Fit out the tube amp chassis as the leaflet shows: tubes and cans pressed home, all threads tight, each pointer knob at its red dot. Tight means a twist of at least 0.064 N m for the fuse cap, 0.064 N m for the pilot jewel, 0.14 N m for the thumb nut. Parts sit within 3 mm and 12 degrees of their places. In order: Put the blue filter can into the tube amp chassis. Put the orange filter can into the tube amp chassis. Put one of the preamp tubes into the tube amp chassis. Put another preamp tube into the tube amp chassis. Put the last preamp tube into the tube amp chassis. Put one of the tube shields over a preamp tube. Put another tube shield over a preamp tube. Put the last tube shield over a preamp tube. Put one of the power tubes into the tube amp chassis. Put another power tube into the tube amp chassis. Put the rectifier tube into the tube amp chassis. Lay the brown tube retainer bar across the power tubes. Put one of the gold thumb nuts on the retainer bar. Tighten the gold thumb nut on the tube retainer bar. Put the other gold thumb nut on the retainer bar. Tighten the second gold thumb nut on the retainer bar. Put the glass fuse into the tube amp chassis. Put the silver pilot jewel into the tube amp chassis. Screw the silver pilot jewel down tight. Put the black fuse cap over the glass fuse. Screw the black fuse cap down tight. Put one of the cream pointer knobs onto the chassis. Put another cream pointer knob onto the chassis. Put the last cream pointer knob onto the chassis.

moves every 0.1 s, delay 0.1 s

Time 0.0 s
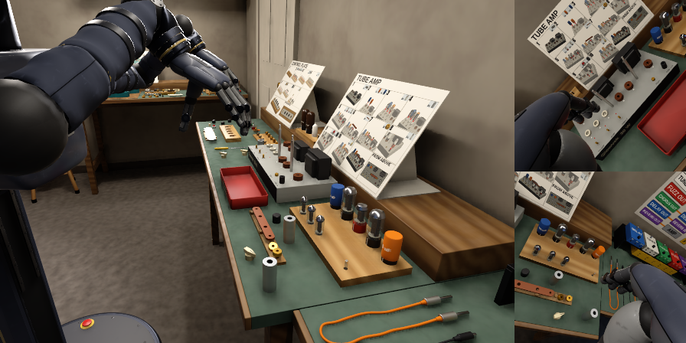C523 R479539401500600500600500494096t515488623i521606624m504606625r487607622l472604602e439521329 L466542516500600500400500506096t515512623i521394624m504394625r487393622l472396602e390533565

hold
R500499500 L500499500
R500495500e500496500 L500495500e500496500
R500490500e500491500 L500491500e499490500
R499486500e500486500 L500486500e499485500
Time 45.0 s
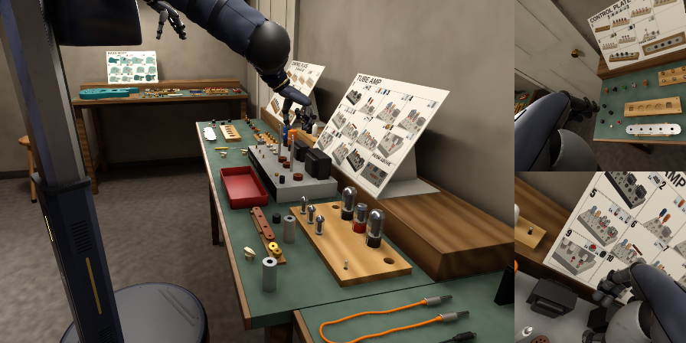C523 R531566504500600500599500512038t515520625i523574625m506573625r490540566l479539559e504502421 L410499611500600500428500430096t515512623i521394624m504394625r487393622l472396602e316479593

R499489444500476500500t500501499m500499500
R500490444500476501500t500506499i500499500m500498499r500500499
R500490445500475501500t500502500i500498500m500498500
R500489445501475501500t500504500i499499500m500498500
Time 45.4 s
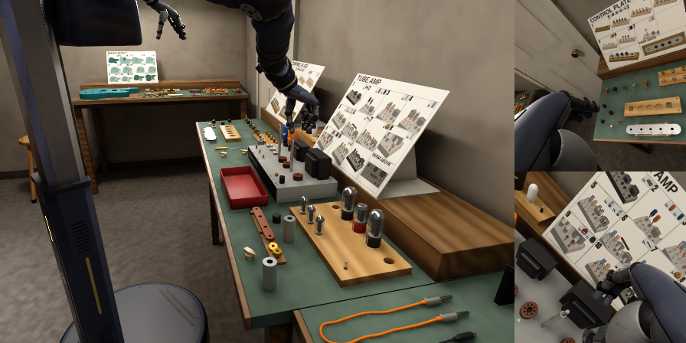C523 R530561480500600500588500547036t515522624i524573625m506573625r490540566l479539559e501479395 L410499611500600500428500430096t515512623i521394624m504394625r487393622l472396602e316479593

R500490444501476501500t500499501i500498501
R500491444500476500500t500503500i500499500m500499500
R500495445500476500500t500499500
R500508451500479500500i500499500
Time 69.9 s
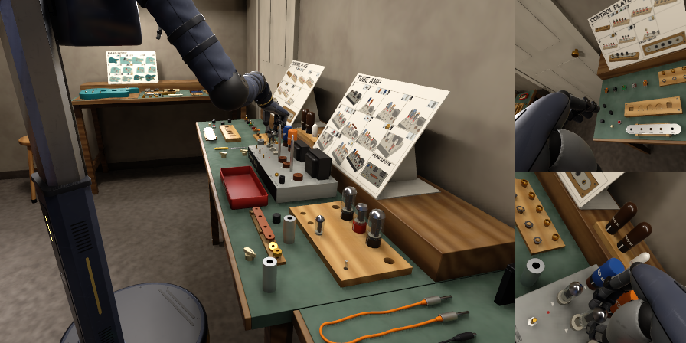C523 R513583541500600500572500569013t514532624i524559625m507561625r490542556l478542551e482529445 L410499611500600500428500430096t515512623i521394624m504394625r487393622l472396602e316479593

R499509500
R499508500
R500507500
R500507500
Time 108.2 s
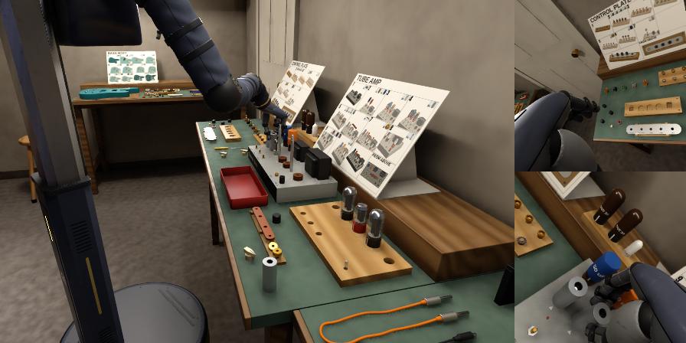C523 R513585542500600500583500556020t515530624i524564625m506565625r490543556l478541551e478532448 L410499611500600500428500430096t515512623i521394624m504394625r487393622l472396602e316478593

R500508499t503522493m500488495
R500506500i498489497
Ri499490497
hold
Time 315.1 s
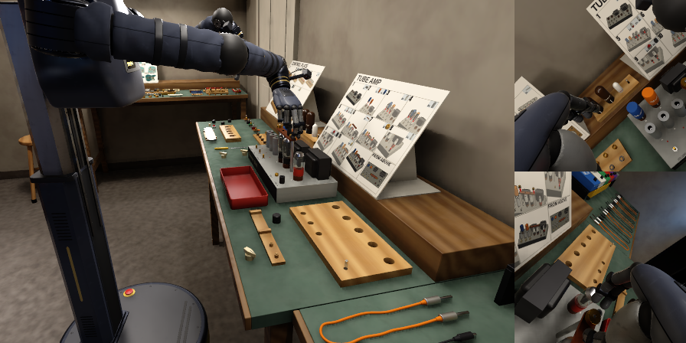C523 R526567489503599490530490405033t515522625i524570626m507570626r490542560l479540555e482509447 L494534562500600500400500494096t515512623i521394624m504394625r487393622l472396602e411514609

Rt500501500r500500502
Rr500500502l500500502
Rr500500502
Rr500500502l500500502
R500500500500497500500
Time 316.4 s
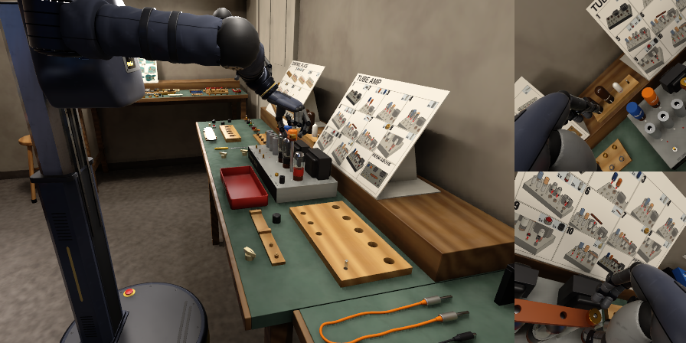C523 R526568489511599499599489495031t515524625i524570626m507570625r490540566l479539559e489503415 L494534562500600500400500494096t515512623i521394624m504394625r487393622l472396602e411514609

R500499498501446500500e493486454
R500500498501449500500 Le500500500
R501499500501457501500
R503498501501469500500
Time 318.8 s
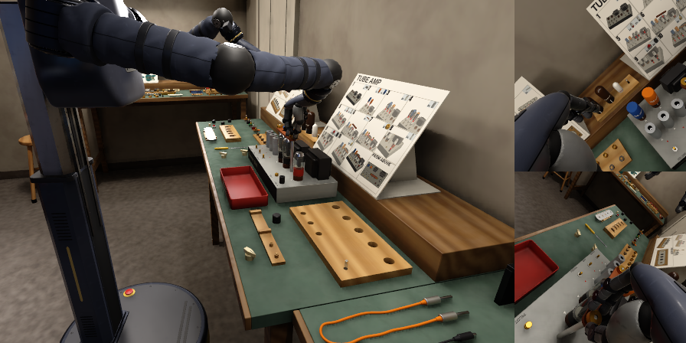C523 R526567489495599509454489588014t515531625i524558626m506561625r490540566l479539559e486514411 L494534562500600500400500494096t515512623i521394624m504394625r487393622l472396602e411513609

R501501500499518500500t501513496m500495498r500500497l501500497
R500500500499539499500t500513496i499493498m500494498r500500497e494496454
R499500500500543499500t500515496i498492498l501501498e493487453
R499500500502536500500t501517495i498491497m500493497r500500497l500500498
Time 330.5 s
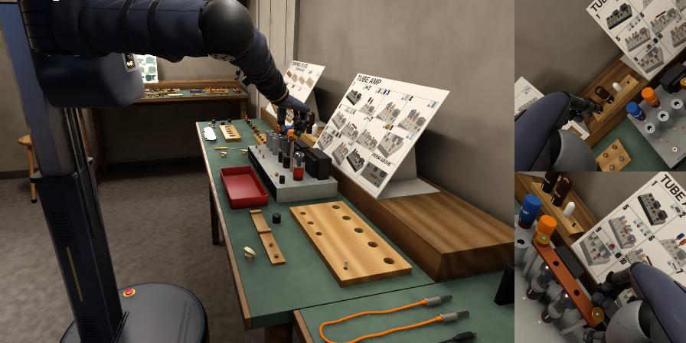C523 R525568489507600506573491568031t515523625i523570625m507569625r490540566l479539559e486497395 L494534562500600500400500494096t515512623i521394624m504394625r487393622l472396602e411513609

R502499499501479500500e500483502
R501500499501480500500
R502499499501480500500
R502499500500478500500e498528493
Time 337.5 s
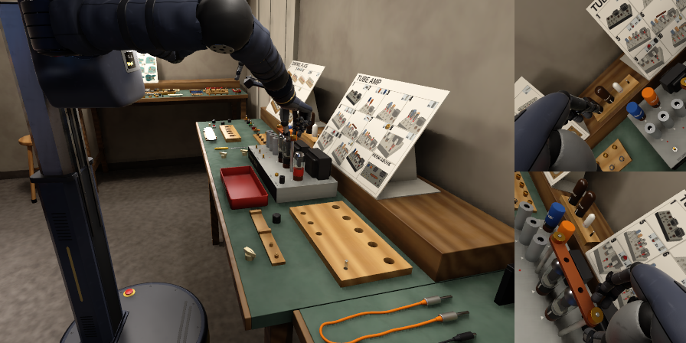C523 R526569489506600507559491580032t515523625i524570625m506570625r490540566l479539560e486493395 L494534562500600500400500494096t515512623i521394624m504394625r487393622l472396602e411514609

R501499499500480500500
R501499500500478500500e499527495
R501500500500475500500e496545492
R501501499500473500500e496548500
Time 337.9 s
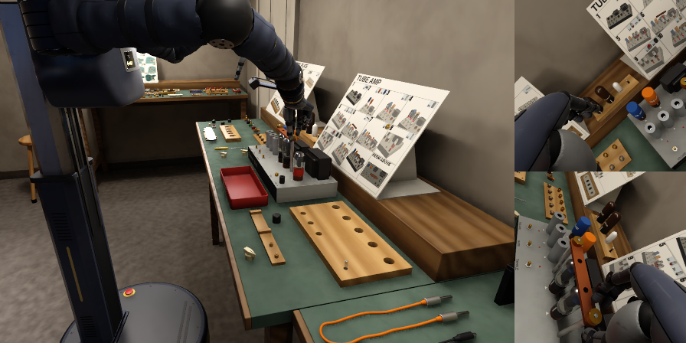C523 R526568489503600509532490594031t515523625i524569625m506570625r490540566l479539560e486495395 L494534562500600500400500494096t515512623i521394624m504394625r487393622l472396602e411514609

R501500499500472500500e497541510
R500500500500467500500e500535524
R500501500500458500500
R500501501501459500500t500506500i500495500m500495500
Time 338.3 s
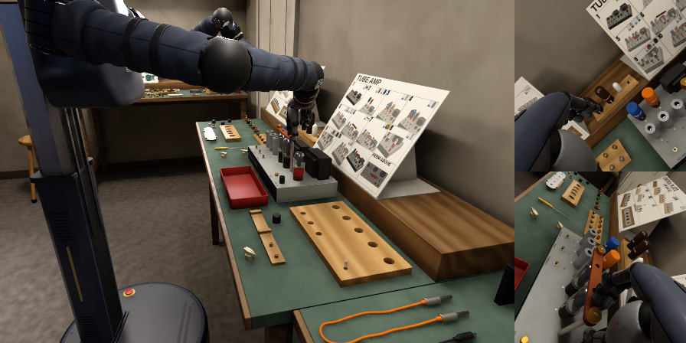C523 R526568489499600510490490599031t515523625i524569625m506570625r490540566l479539560e485513399 L494534562500600500400500494096t515512623i521394624m504394625r487393622l472396602e411514609

R500500501501476500500
Rt500506500i500495500
R500499498499499499500t500505500i500495500m500495500
Rt500505500i500495500
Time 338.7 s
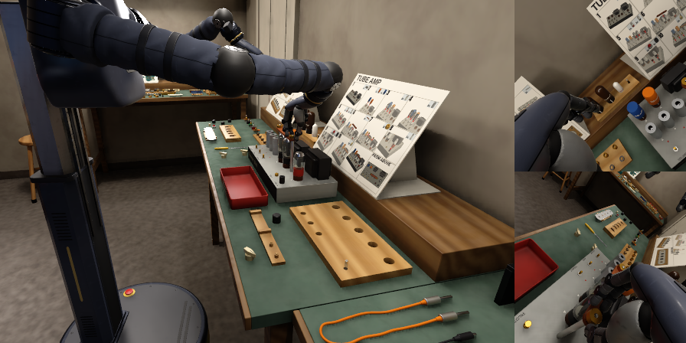C523 R526568489495599510454489588021t515529625i524565625m506565625r490540566l479539560e486516411 L494535562500600500400500494096t515512623i521394624m504394625r487393622l472396602e411514609

R500500500t500505500i500495500m500495500
Rt500506500i500494500m501500500
Rt500506498i499498499m500498499l500500499
Rt501513496i498496498m500496498r500500497l500500498
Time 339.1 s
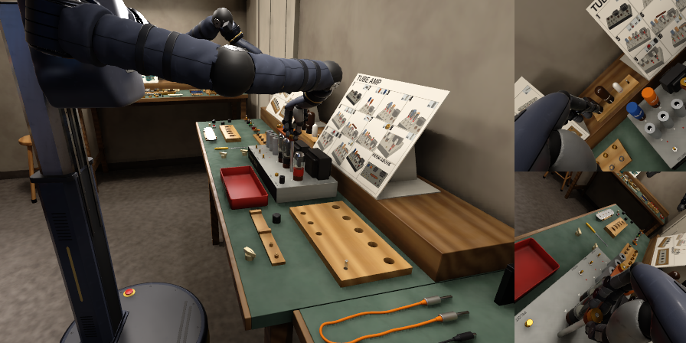C523 R526568489495599509454490588014t515532625i524560626m506562625r490540566l479539560e486515411 L494534562500600500400500494096t515512623i521394624m504394625r487393622l472396602e411514609

Rt502519493i498493497m499492497l501500497
R500500501500508500500r500500497
R500500501499527500500i499491497m499492497r500500497l501501497e496498467
R500500500500542500500t501518494m500493497r500500497
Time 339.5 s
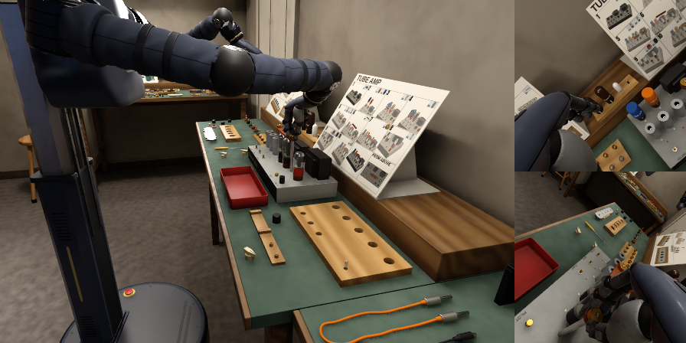C523 R526568489496599509458490590012t516534625i524560625m506561625r490540563l479539557e486516410 L494534562500600500400500494096t515512623i521394624m504394625r487393622l472396602e411514609

R500500500501540500500r500500497l500500498e495484461
R500500500501533500500r500500497l500500498
R500500501500530500500
R500500501500529500500r500501497l500501498
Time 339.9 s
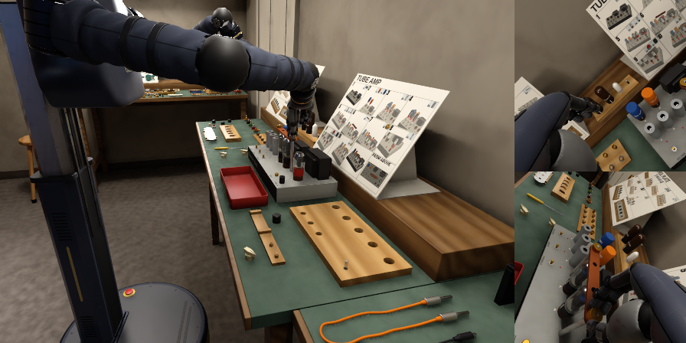C523 R526568489501600509511491599011t515534624i525560625m506561625r490540560l479539554e484510394 L494534561500600500400500494096t515512623i521394624m504394625r487393622l472396602e411514609

R500500501500528500500e500489495
R500500501500528500500
R500500501501528500500r499501499l500501499
R500500501500531500500
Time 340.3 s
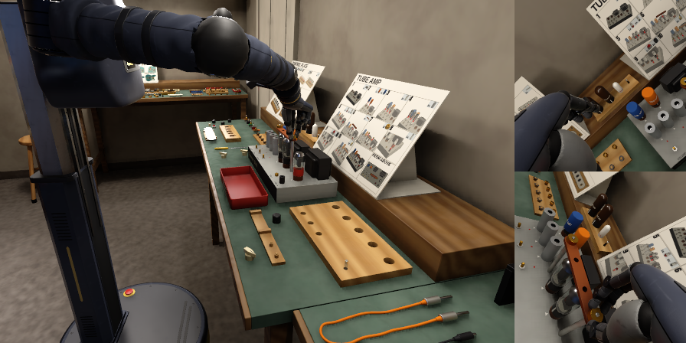C523 R526568489505600508550491586011t514534624i525559625m506561625r491541557l479540552e484504391 L494534562500600500400500494096t515512623i521394624m504394625r487393622l472396602e411514609

R500500501500538500500
R501500501500545499500t503517494r500502499l500501499
R501500501500550499500
R502500501499554500500e507514549
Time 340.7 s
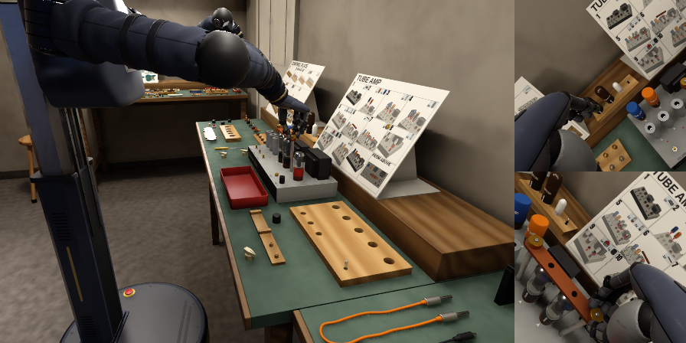C523 R525568489508600505587490548011t514534624i525559625m506561625r490542557l478541552e485510396 L494534562500600500400500494096t515512623i521394624m504394625r487393622l472396602e411514609

R502500501499557500500
R502500501499557500500
R502500500499557500500e496510563
R501500499498557500500t505519494e495495563
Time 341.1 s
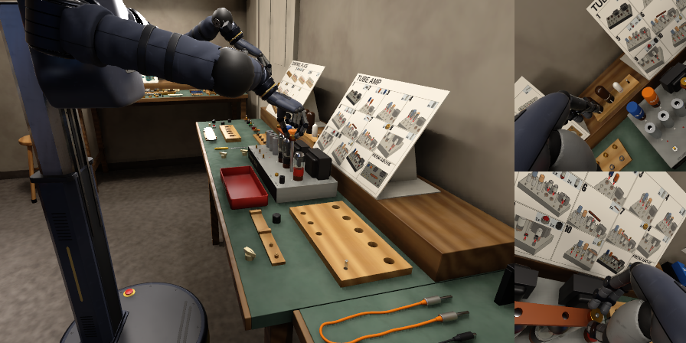C523 R526568490510600498595490471011t513533624i524558625m506560625r490543556l478542551e486517418 L494534562500600500400500493096t515512623i521394624m504394625r487393622l472396602e412514609

R501501499498555501500e493486560
R501501499499552501500t509518494e491481558
R501500499499539500500t507509498i499497499m500496499e490483543
R501499499499520500500t504499501i500499500m500501500
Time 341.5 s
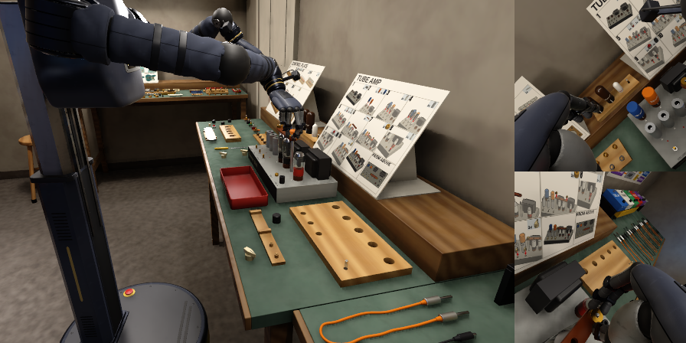C523 R526568490504600491546490412010t506535623i524559625m506560625r490543556l478542551e483513442 L494534562500600500400500493096t515512623i521394624m504394625r487393622l472396602e411514609

R501499499500506500500t505497501i500501500m500503500
Rt506495501i500503500m500504500
Rt506494501i500504500m500505501
Rt508490501i500508500m500508501r500499502l500499501
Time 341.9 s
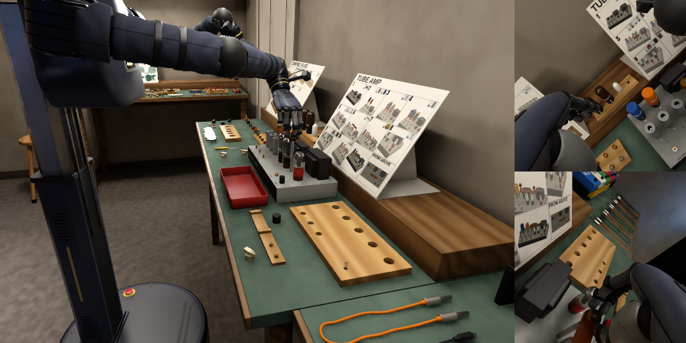C523 R526568489503599490530489405013t505533623i525560625m506562624r490543556l478542551e481511447 L494534562500600500400500494096t515512623i521394624m504394625r487393622l472396602e411514609

Rt511489501i500508500m500506500r500497503l501498505
Rt513490501i499506500m500504500r500498506l500499503
Rt515493501r500499504l501498506
Rt517495501
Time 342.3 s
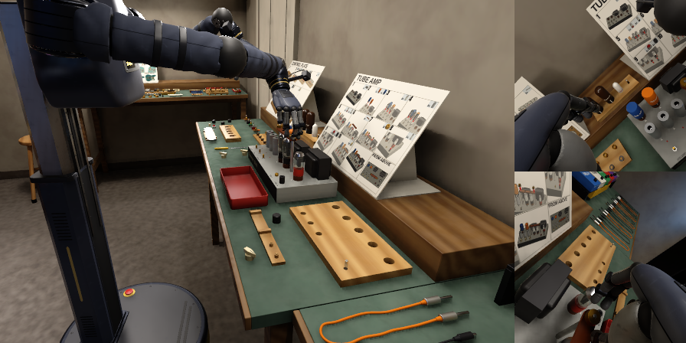C523 R525568489503599490530489405030t506524623i524569625m506569625r490540559l478540554e482511447 L494534562500600500400500494096t515512623i521394624m504394625r487393622l472396602e411514609

R502501502t518496501r500500502
Rt519497501r500500502l500500502
Rt520497501r500500502
Rt521497501r500500502
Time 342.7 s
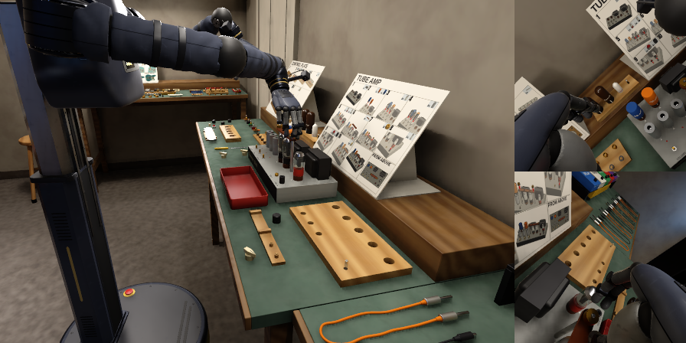C523 R525568489503599489531489405031t508523623i524569625m506570625r490540563l479539558e482511447 L494534561500600500400500494096t515512623i521394624m504394625r487393622l472396602e411514609

Rt522497501r500500502
R505501502501490500500t523497501r500500502
R506501503501471500500t524497501
R506501502501457500500t524497500
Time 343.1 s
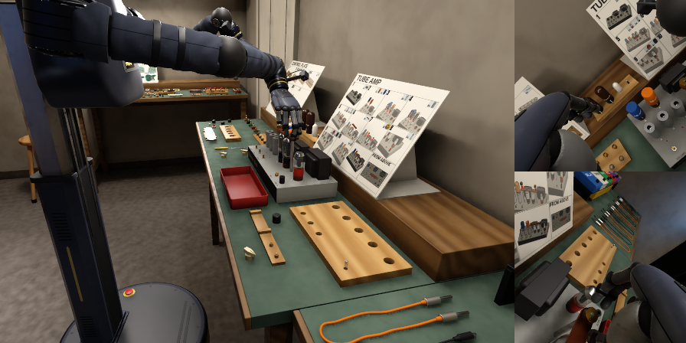C523 R525568489503599490536489408031t511524624i524569625m506570625r490540565l478539559e482511445 L494534562500600500400500494096t515512623i521394624m504394625r487393622l472396602e411514609

R504502501501451500500t522500499
R503502501501449500500
R502502501500449500500t514504498
R501502500500449500500t510504499
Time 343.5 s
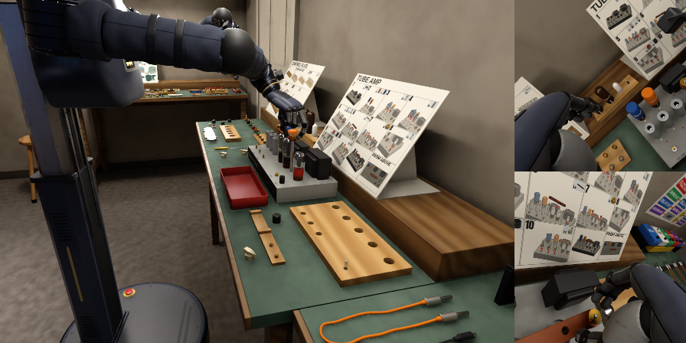C523 R526568489509599495587490452035t526519625i524569625m506570625r490540566l478539559e488507426 L494534561500600500400500494096t515512623i521394624m504394625r487393622l472396602e411514609

R499502499500448500500t504504499
R499501498500448500500t499502500e495489449
R499500498500448501500t491501501
R499500498500452501500t486500501e494483467
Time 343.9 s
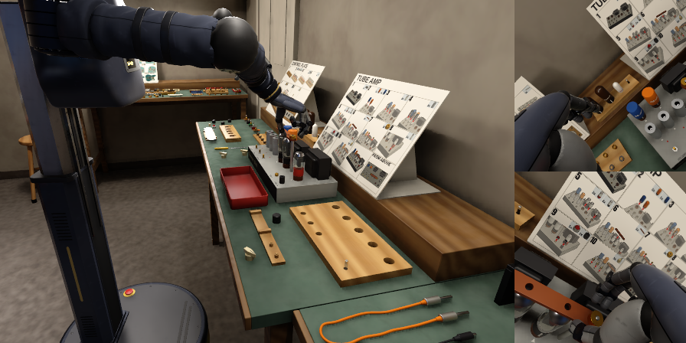C523 R526569490510599502596489525031t535524623i524569625m506570625r490540566l478539559e488503404 L494534562500600500400500493096t515512623i521394624m504394625r487393622l472396602e411513609

R500500499501461500500t487499501
R501499500501468500500t488500500
R501500500500471501500
R501499499500474500500
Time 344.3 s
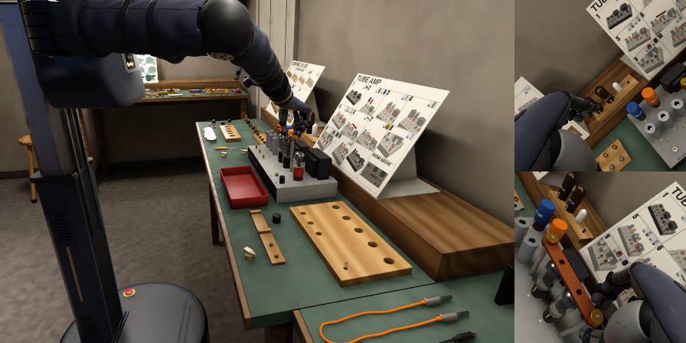C523 R526569490507600507565490575031t519524624i524569625m506570625r490540566l478539559e486496395 L494534562500600500400500494096t515512623i521394624m504394625r487393622l472396602e412514609

R501499499501478500500
R500499500501479500500
R500500499501479500500e498533494
R500500499500479500500t500502500i500498500m500498500e496540495
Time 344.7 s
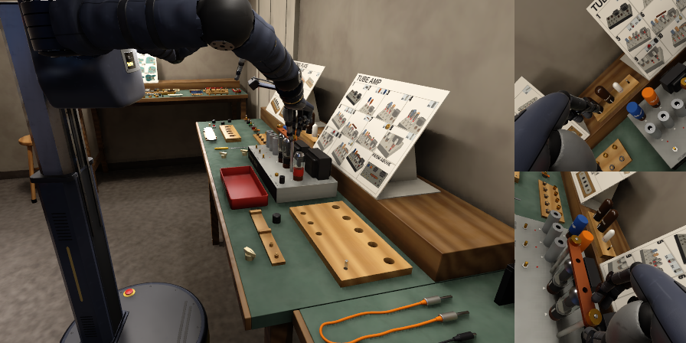C523 R526568490504600509536490593030t515524624i524570625m506570625r490540566l478539559e486495395 L494534562500600500400500494096t515512623i521394624m504394625r487393622l472396602e412514609

R500500499500486500500t500504500i500496500m500495500
R500500500500494500500
Rt500504500i500496500m500495500
Rt500503500i500496500m500495500
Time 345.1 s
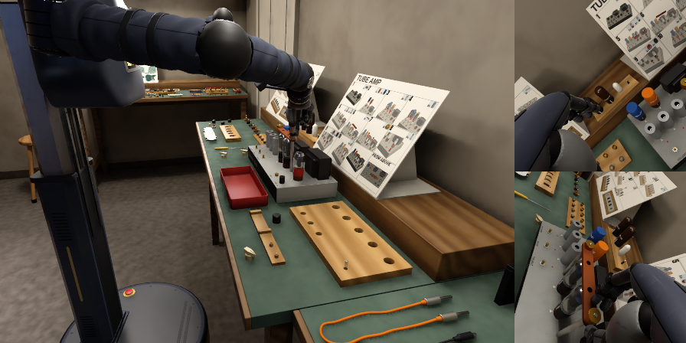C523 R526568489502599510516490598024t515527624i524566625m506566625r490540566l478539559e485505394 L494534562500600500400500494096t515512623i521394624m504394625r487393622l472396602e411514609

Rt500503500i500496500m500495500
Rt500499500i500496500m500495500
Ri500496500m500494500
Ri500496500m500494499
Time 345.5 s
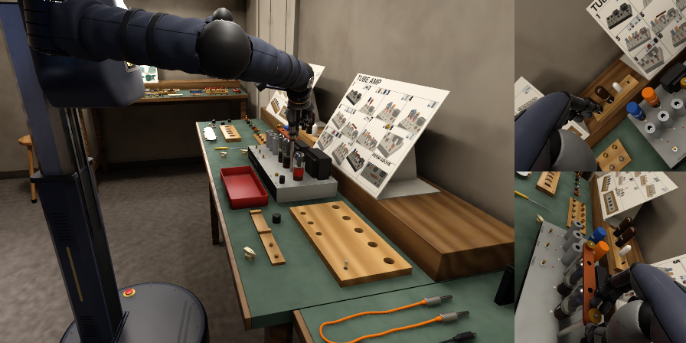C523 R526568489502599510516490598017t515529624i524562625m506561626r490540566l478539559e485506394 L494534562500600500400500494096t515512623i521394624m504394625r487393622l472396602e411514609

Ri500495500m500493499
Ri500495500m500493499
R499500499500507500500i500500499m500493499e500488497
R499501499500517500500t500504499i499498499m500497498
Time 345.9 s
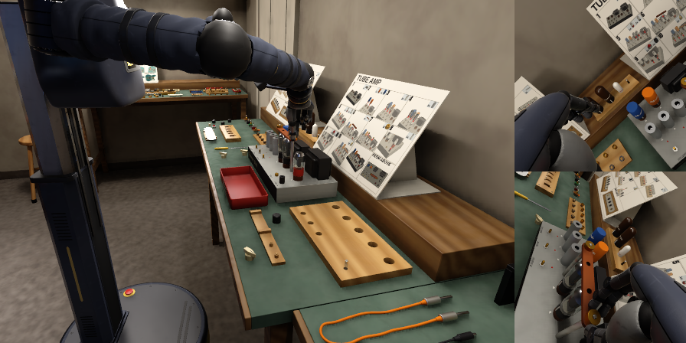C523 R526568490502599510516490598016t515527624i524558626m507557627r490540566l478539559e485505394 L494534562500600500400500494096t515512623i521394624m504394625r487393622l472396602e411514609

R498501498500522500500t501512497i499496498m499495496r500500498l501500499
R498500499500522500500t501517496i498492498m499492495r500500497l501500497
R498501500500523501500t502517496i498490497m499490495e500494500 Le500501500
R498501500500527501500r500500497e498519496
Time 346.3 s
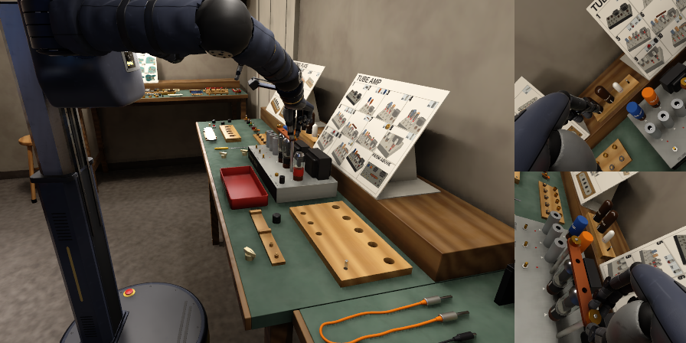C523 R526568490505599509542490590012t514530624i524558625m506556626r490540564l479539558e486495394 L494534562500600500400500494096t515512623i521394624m504394625r487393622l472396602e411514609

R498501500500530500500t505516495r500500497l501500498
R499501500499533499500m499489495l501500498
R499501500499540500500r500500497l500500498
R499501501500547500500l500500498e506516531
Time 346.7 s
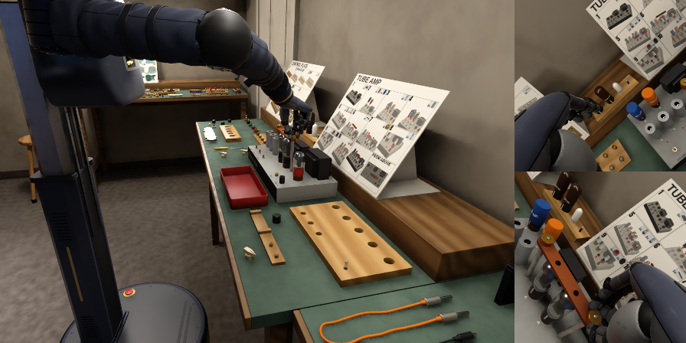C523 R526568489508599507576490565011t513531624i524557625m506556626r490540561l479539555e485503394 L494534561500600500400500494096t515512623i521394624m504394625r487393622l472396602e411513609

R499501502500551500500
R499500502499552499500m500492496r500501498l500501498
R499500502499553500500e502514555
R499500503499553500500
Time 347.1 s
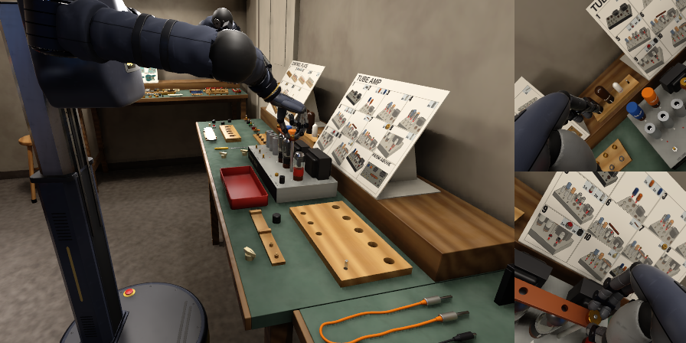C523 R526568489510599500599490499011t514530624i524557625m505555625r491540559l479540553e487510410 L494534562500600500400500494096t515512623i521394624m504394625r487393622l472396602e412514609

R500500503499552500500i499492497m500492496r499501498l500501499e494512558
R500500502499552500500t504515496i499494498
R500501501499552500500r499501499l500501499e487504556
R501503501499549500500t503510498m500491496e487489555
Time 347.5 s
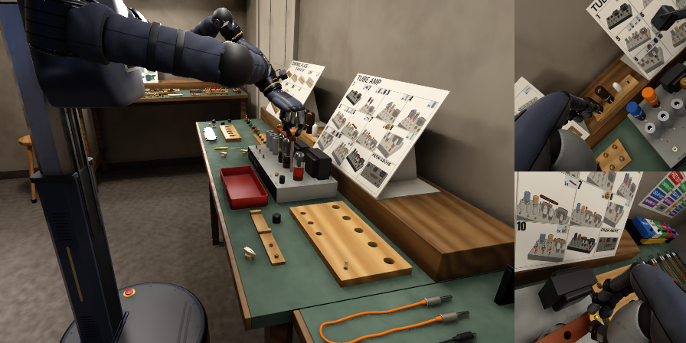C523 R526568489507599493571490430004t513535622i523552624m506556626r490542556l478541552e485515433 L494534562500600500400500494096t515512623i521394624m504394625r487393622l472396602e411514609

R501504500499533500500t501501500i499497499m500495498
R501505499500515500500t500495501i500499499m500498499e495496515
Rt500493501i500500499m500500499l500499501e499498504
Rt500492501i500502499m500502498
